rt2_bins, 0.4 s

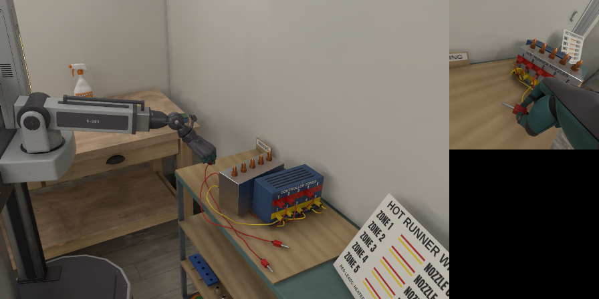R 691 7 950, 22 25 -94, 75 -67 0, 0, tips 15 38 121, 16 62 122, 7 32 71, -8 28 65, -17 30 57. Base. Camera 516 -1582 1884, 13 87 -48, 99 -14 1

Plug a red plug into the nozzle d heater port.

0 139 124 134 129 127 73 255 127 127 129 128 128 128 128 128 128 127 129 127 128 128 128 128 128 128
